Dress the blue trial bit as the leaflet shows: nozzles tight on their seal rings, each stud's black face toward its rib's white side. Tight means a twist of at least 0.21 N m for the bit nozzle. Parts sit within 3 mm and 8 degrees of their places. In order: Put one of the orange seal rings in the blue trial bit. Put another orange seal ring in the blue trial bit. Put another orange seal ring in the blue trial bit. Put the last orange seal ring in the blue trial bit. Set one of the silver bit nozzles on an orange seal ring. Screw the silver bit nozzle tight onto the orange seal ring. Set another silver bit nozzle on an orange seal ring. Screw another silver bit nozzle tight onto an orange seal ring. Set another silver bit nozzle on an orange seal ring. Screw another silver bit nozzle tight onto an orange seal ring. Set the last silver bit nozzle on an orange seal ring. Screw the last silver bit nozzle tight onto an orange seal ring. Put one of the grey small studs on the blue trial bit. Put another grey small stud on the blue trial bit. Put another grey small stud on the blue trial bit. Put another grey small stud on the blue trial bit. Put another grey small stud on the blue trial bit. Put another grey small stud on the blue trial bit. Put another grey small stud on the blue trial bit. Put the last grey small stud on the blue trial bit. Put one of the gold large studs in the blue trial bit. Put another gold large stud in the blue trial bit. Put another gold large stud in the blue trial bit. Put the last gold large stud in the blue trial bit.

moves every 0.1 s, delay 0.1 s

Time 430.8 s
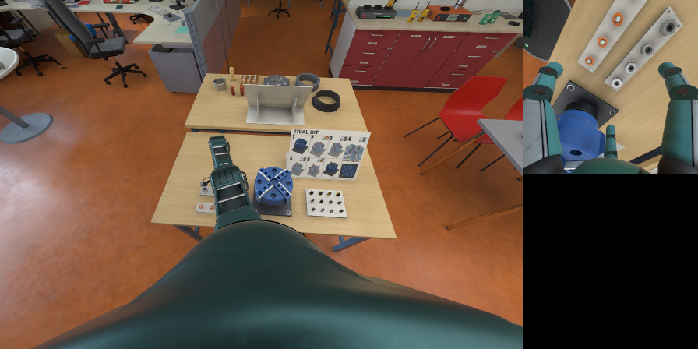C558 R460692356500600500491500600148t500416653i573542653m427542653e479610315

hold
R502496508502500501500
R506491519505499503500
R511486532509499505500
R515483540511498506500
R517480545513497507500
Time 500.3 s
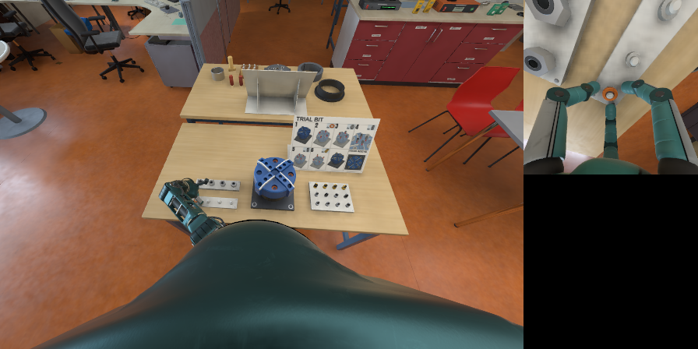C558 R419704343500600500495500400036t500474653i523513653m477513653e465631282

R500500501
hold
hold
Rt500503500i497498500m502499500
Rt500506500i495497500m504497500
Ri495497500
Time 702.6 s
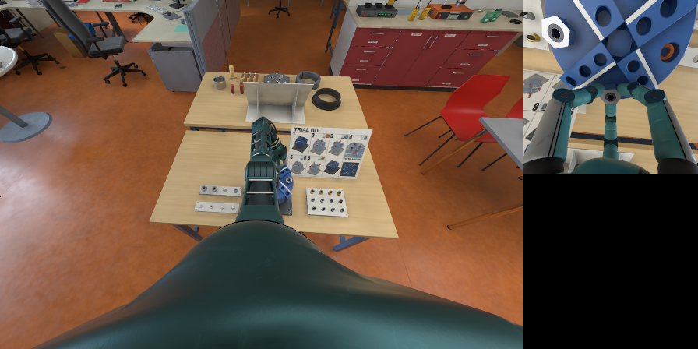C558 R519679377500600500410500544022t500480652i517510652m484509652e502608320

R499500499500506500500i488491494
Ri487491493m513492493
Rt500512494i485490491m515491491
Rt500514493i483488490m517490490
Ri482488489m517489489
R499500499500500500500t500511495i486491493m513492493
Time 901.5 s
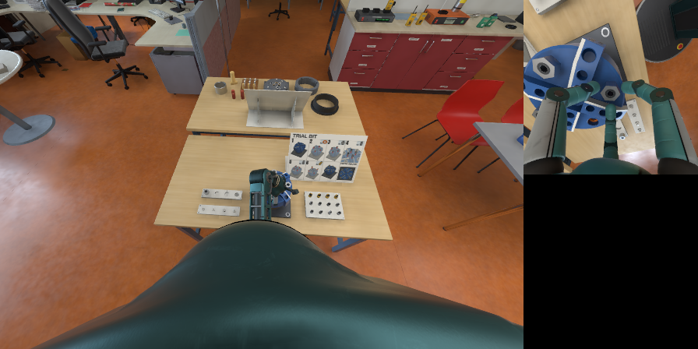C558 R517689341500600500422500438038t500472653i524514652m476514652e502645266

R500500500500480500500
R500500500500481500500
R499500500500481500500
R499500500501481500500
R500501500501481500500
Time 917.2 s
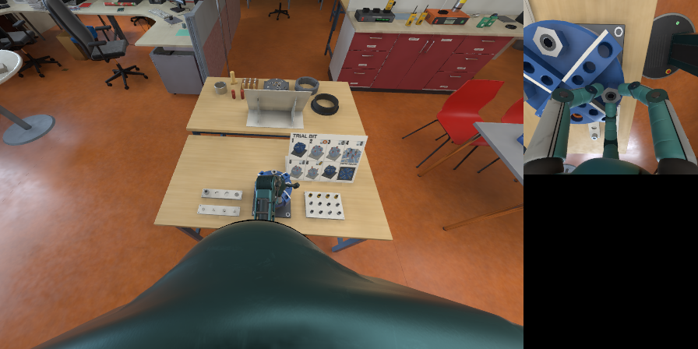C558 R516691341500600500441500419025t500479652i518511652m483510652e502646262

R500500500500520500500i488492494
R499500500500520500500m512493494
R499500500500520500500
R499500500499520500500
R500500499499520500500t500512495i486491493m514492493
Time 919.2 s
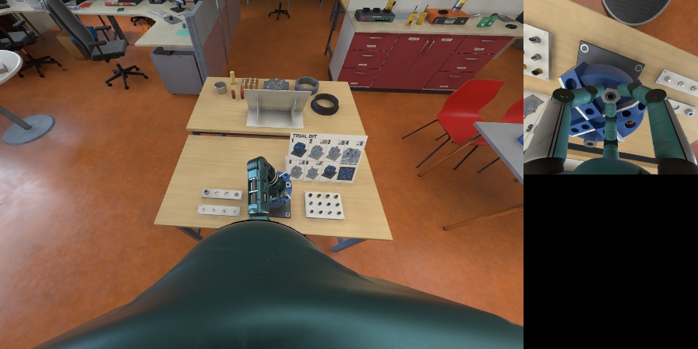C558 R517691341500600501404500526023t500480652i517510652m483510652e501641280

Ri484489491m517489490
Ri484489491m517489490
R499499499t500508497i492494496m509494496
R499498499t500499500i499500500m501500500
R499496499500498500500i501500500m499500500
R499494500500495500500t500499500i501501500m499501500
R499494500500490500500t500499499i502501499m499501499
R500496500500485500500t500498499i502501499m499501499
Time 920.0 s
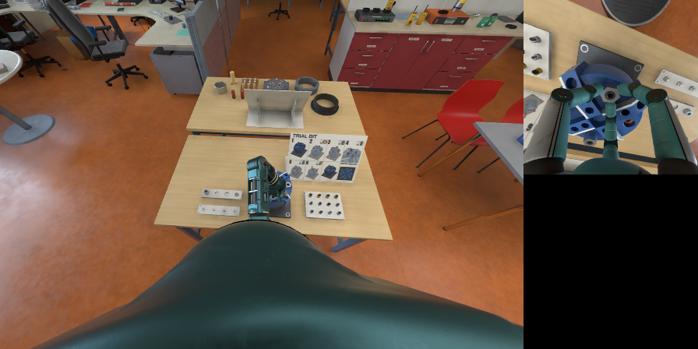C558 R516690341500600500403500524028t500477653i519511652m481511653e501641280

R500499500500481500500t500495500i504502501m496502500
R500500500500480500500i504502501m496502500
R500500500500479500500
R500500500500480500500i502501500m498501500
R500500500500480500500
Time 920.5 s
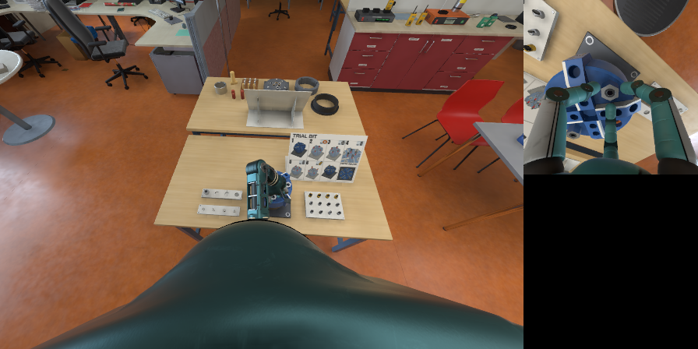C558 R516689341500600500401500488037t500472652i523513652m477513652e501643274

R500500500500480500500
R500500500501480500500
R500500500501480500500
R500500500500479500500
R500500501500479500500
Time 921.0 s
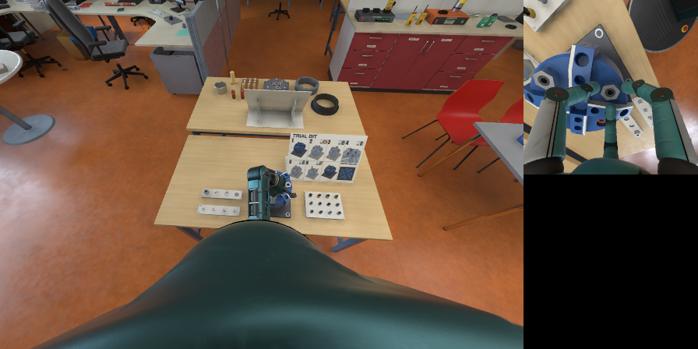C558 R516689341500600500411500454039t500472652i524514652m476514652e501644268

R501501500500481500500
R500503500500483500500
R500504501501487500500
R500504500501492500500
R500504499500496500500
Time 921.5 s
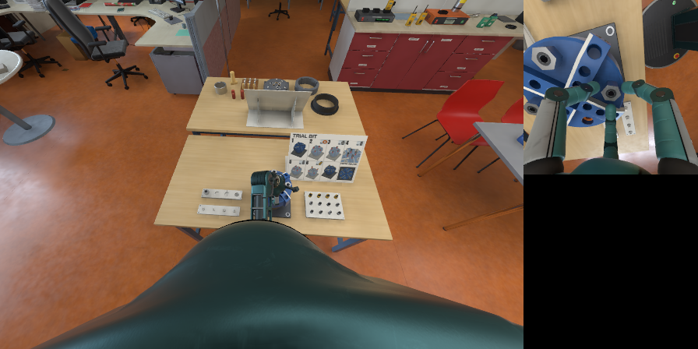C558 R516690342500600500428500430039t500472652i524514652m476514652e502645264

R500503499500498501500
R500502500500499501500
hold
hold
Rt500504500i496498500m504498500
hold
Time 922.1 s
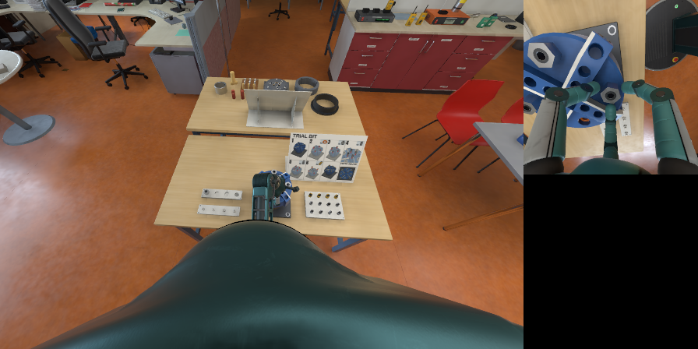C558 R516691342499600500430500428038t500472652i524514652m476514652e502645264

Rt500504500i496498500m504498500
Rt500504500i496498500m504498500
Rt500504500i496498500m504498500
Rt500499500i501500500m504498500
R500500500500502500500t500499500m504498500
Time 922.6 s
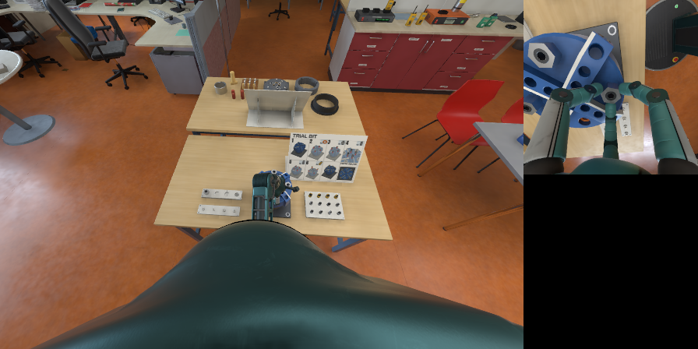C558 R516691342500600500430500428027t500478653i519511653m482510652e502645264

R500500500500506500500t500506498i493496497m505497498
R500500500500511499500t500514495i483490492m514492492
R500500499500516500500t500516493i481489490m517490489
R501500500500519500500t500517492i479488489m520489488
R501499500500520500500
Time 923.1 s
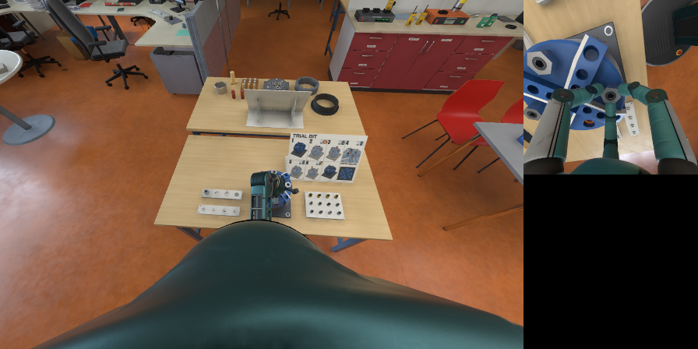C558 R516692341500600500419500442023t500479652i518510652m484509652e501645266

R501499500500520500500
R501499500500521500500i480489489
R501499500499521500500
R501499500499520500500
R500498499500520500500t500517492i478488487m520488487
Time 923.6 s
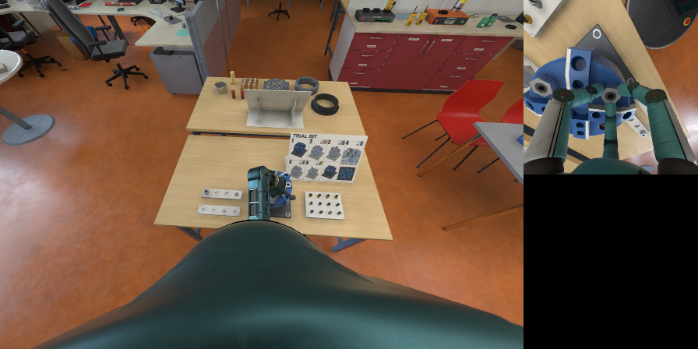C558 R517692342500600500404500471023t500480652i517510652m484509652e501644271

R500498499500521500500t500519490i476487485m523487485
R500499499500521500500t500522489i473485483m525485483
R500498499500520500500t500523488i472485481m526485481
R500498499500518500500t500522488i472485481
R500499499500516500500i472485481
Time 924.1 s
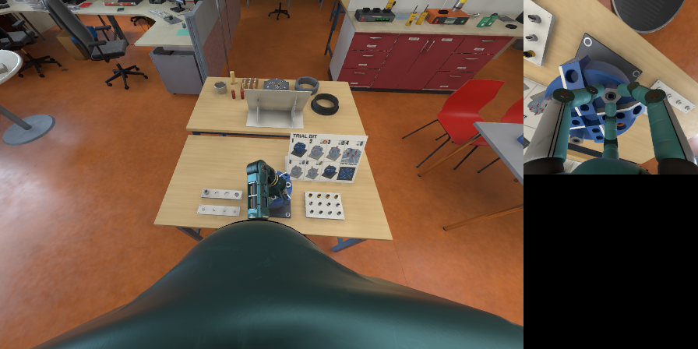C558 R517692341500600500400500509022t500480652i517510652m484509652e501642277

R500498499500512500500
R500498499500509500500
hold
R500498499500503500500i472485482m526485482
Ri472485481
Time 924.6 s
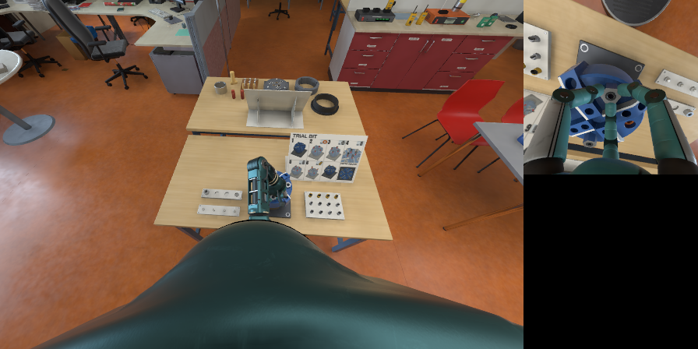C558 R517692341500600500403500525022t500480652i517510652m484509651e501641280

R500498499500501500500i472485481
Ri472486481
Rt500512495i485492492m514492492
R500497499t500501500i499500500m501500500
R499495499500499500500t500499500i501500500m499500500
R499493499500497500500t500499500i501501500m499500500
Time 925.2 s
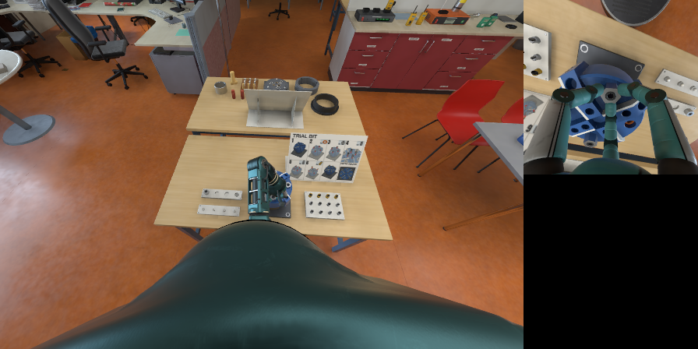C558 R517691341500600500403500525026t500478653i518511652m482510652e501641280

R499494499500493500500t500498499i501501499m499500499
R500497499500487500500t500498499i502501499m499501499
R500499500500483500500t500495500i505503500m495503500
R500500500500481500500m494503501
R499501500500481500500
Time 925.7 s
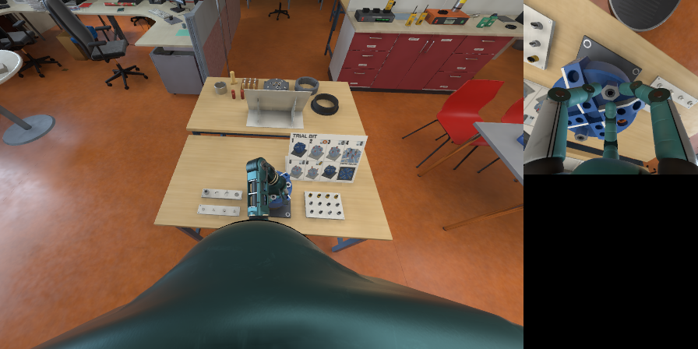C558 R516689341500600500400500502035t500474652i522513652m479512652e501642277

R499500500500481500500
R500500500500481500500
R501499500500481500500
R501500499500482500500
R500500500501482500500
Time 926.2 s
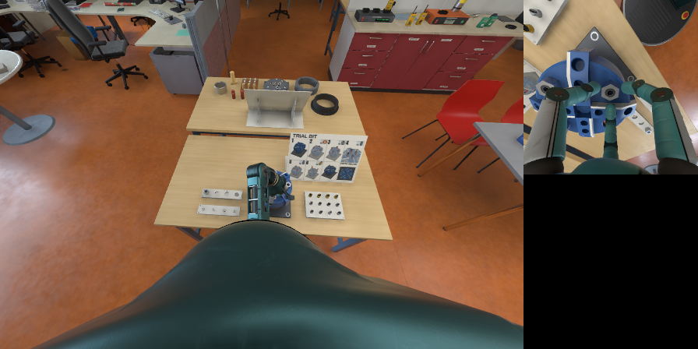C558 R516689341500600499405500469038t500473652i524514652m477514652e501644271

R500500500501481500500
R500500500500481500500
R500500500500481500500
R500500500500482500500
R500501500500483500500
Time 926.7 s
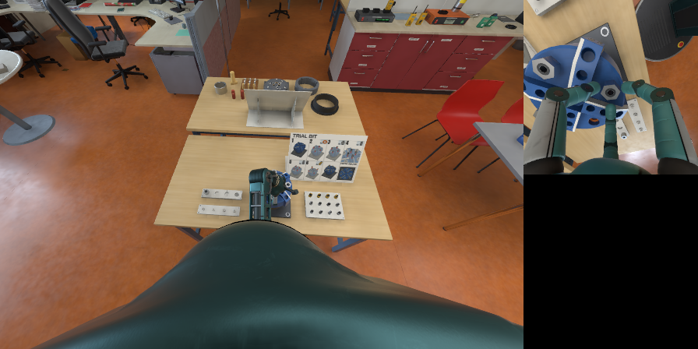C558 R516689341500600500419500442038t500473652i524514652m477514652e501645267

R500502500500484500500
R500504499500488500500
R500504499501492500500
R500503500501496501500
R500502500500497501500
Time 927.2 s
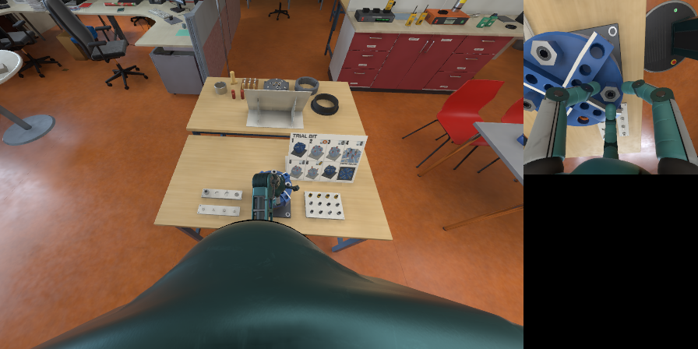C558 R516691341500600500433500425038t500473652i524514652m477514652e502645263

hold
R501501500
hold
R500500500
hold
Rt500504500i497498500m504498500
hold
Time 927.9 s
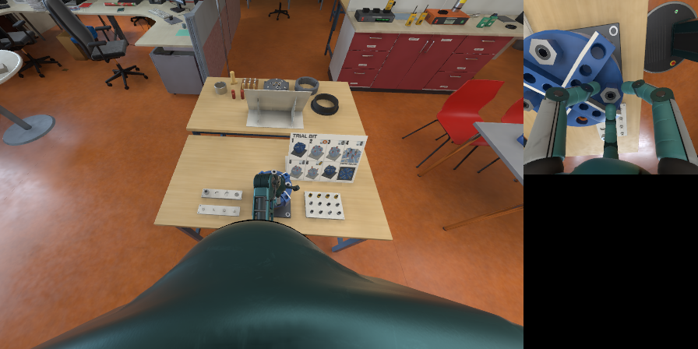C558 R516691341500600500434500424038t500473652i524514652m477514652e502645263

Rt500504500i497498500m504497500
Rt500504500i497498500m504497500
Rt500504500i497498500m504497500
Rt500499500i497498500m505497500
Ri496498501m501500500
